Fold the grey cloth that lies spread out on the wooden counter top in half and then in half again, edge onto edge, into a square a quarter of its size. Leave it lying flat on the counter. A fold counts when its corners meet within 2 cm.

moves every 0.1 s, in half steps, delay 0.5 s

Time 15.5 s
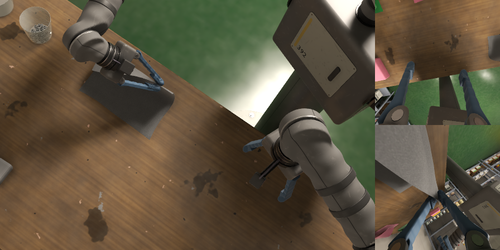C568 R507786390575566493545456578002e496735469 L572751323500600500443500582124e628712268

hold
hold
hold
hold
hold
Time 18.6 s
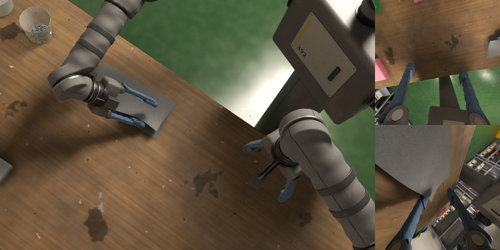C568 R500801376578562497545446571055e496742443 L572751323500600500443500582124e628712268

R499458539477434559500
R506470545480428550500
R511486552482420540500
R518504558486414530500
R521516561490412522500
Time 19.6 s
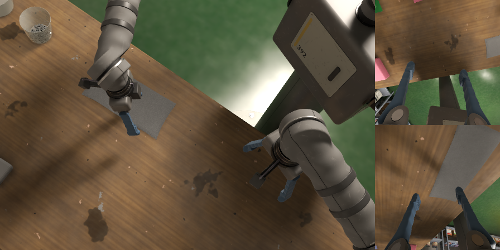C568 R492794373521598499493502600100e495724456 L572751323500600500443500582124e628712268

R517532545495432513500
R512540530497456508500
R506546515
R502544504
R501538502
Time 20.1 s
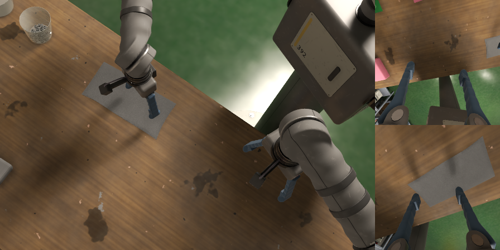C568 R497799386506600502432503574100e496722468 L572751323500600500443500582124e628712268

R500528500500500500500
R500520500
hold
hold
hold
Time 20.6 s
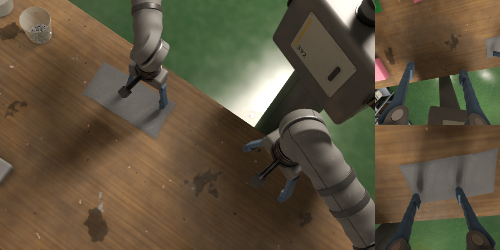C568 R499807392500600500413500549100e497723474 L572751323500600500443500582124e628712268

R500502504500490500500
R501504508500476500500
R502504516500456500500
R504504520500442500500
R504504526500432500500
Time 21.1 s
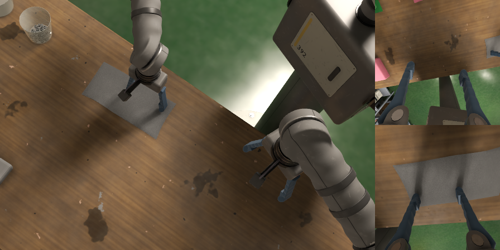C568 R499811392500600500413500549100e496725473 L572751323500600500443500582124e628712268

R505504528500426500500
R505504528500424500500
R505504528500424500500
R505504528500424500500
R505504528500424500500
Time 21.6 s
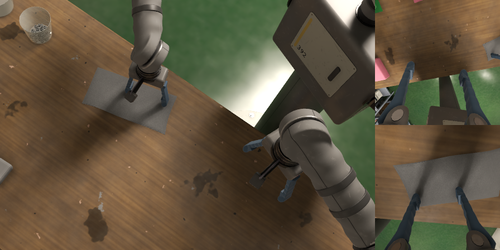C568 R499811395500600500403500525100e497724475 L572751323500600500443500582124e628712268

R505502528500424500500
R505504528501424502500
R505504528501426502500e508482518
R505504528501428502500
R504504524500438500500
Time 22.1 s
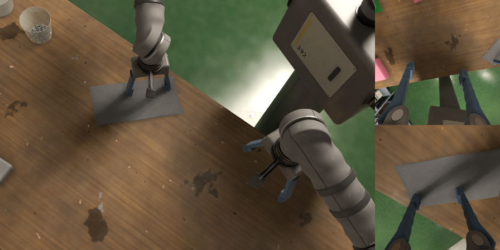C568 R500811400500600499403500477100e498722480 L572751323500600500443500582124e628712268

R505504522502450499500
R511502526504470498500
R517500530507484497500
R515500526
hold
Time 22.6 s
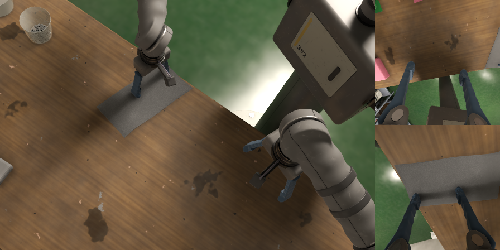C568 R501811406500600499432499427100e500719485 L572751323500600500443500582124e628712268

R505502507
hold
hold
R501502502
R502488504501510497480
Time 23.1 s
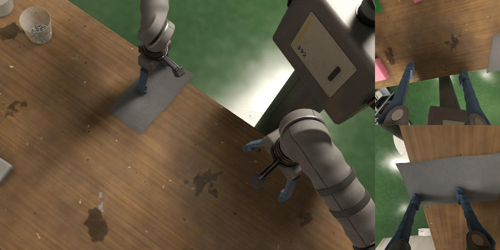C568 R503811411501600502446502416100e501718488 L572751323500600500443500582124e628712268

R505464507501524497500
R513448510494546490500
R527450517484568478500
R536464524475584465500
R542474528468590459500
R541478526467592457500
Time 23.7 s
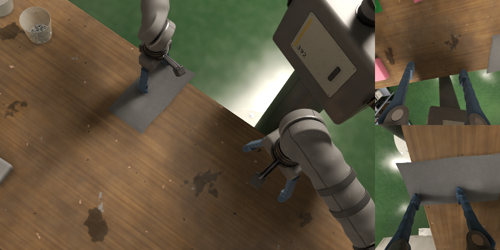C568 R504810411502600502445503416100e501718489 L572751323500600500443500582124e628712268

R541478526465594458500
R541478526467594457500
R539476527465594458500
R539476525467594457500
R537478526464594456500e657540597
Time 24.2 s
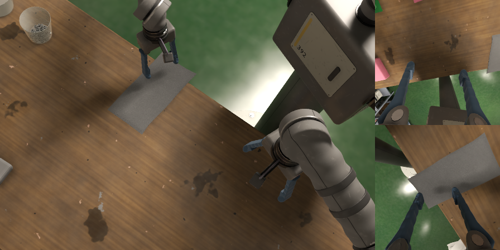C568 R509802415516598486414507450080e509722505 L572751323500600500443500582124e628712268

R536488530467586447500e655542580
R536504535466574434500e639544559
R533520538463562422500e614540539
R532530541463554416500e595540525
R530534540459548413500e572530516
